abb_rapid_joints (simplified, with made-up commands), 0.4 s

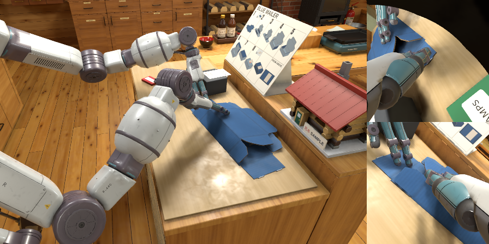R joints 69 14 -34 99 24 -88 18, 791 -9 812, -3 -1 -100, 94 35 -3, 38, tips 72 128 92, 38 179 117, 7 193 121. L joints 80 26 -23 66 63 -93 -82, 883 282 795, 20 14 -97, 2 99 15, 36, tips 72 -128 92, 37 -178 119, 5 -190 124. Torso joints 384. Base. Camera 538 -760 1388, 21 79 -57, 96 -26 -1
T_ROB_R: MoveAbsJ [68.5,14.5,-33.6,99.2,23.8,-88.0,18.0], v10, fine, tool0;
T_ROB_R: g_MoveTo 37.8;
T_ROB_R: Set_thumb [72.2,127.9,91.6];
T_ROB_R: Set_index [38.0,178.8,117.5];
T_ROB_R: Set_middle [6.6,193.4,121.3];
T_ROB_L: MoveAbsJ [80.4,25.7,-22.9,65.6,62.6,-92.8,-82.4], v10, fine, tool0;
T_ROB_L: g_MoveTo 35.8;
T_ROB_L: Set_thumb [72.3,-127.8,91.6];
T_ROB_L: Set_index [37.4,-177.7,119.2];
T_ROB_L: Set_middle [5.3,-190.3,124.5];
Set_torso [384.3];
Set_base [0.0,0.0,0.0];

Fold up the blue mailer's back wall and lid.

T_ROB_R: MoveAbsJ [70.3,13.5,-33.7,96.9,25.2,-91.6,18.0], v30, fine, tool0;
T_ROB_R: g_MoveTo 20.6;
T_ROB_R: Set_thumb [72.3,127.8,91.7];
T_ROB_R: Set_index [36.8,174.1,122.3];
T_ROB_R: Set_middle [4.3,182.6,133.5];
T_ROB_L: MoveAbsJ [80.8,25.6,-24.1,65.3,61.3,-93.0,-82.6], v20, fine, tool0;
T_ROB_L: g_MoveTo 32.6;
T_ROB_L: Set_thumb [72.8,-127.7,91.5];
T_ROB_L: Set_index [38.2,-177.4,119.5];
T_ROB_L: Set_middle [10.5,-183.5,132.3];
Set_base [-0.1,-0.1,0.0];
